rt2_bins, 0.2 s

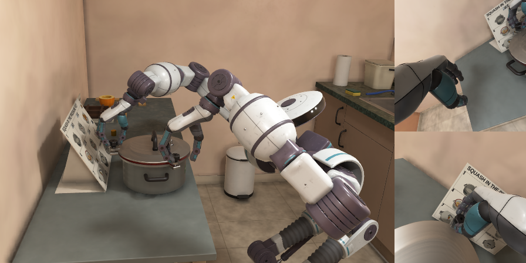R 802 -321 179, -1 1 -100, 97 -23 -1, 25, tips 21 35 153, 33 82 154, 8 80 154. L 698 119 280, 0 0 -100, -97 26 0, 47, tips 22 -24 153, 34 -91 155, 9 -91 154. Base. Camera 1144 1121 762, -41 -84 -34, -90 43 4

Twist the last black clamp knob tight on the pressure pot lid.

0 128 127 128 128 128 54 234 128 128 128 128 128 128 128 128 128 128 128 128 128 128 128 154 128 128 128 128 128 128 128 128 128 128 128 128
